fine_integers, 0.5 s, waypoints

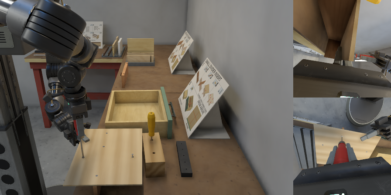R 319 -276 1007, 0 0 -100, -43 90 0, 27. L 303 -171 887, 68 -73 0, 0 0 100, 5. Base. Camera 560 -994 1469, -1 91 -42, 100 2 0
31866,-27567,100717,6872,-30646,6,2676,30255,-17143,88738,14900,5846,5827,482,0,0,0

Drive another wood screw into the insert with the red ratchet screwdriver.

31734,-27404,100005,22751,-21703,-95,0,30344,-17201,88632,14917,5854,5833,0,-18,3,0
